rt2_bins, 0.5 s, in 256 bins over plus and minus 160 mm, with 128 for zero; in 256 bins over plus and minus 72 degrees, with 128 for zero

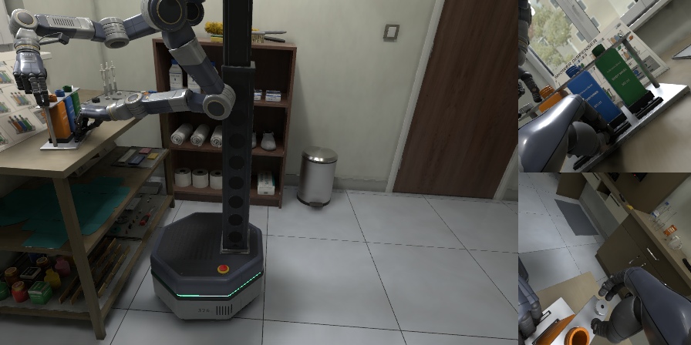R 480 172 928, 0 0 -100, -44 90 0, 37, tips 15 21 124, 24 72 125, 6 73 125, -10 41 66, -22 40 60. L 438 51 790, 58 -2 -82, -82 2 -58, 0, tips 13 -48 122, 21 -49 125, 4 -51 126, -12 -46 121, -28 -49 110. Base. Camera -144 1173 1199, -5 -89 -45, -100 3 5

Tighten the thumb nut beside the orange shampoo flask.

0 128 129 127 128 128 101 222 129 145 125 127 118 126 128 118 126 128 128 126 129 128 126 128 128 128 128 128 128 255 128 128 128 128 128 128 128 128 128 128 128 128 128 128 128 128 128 128
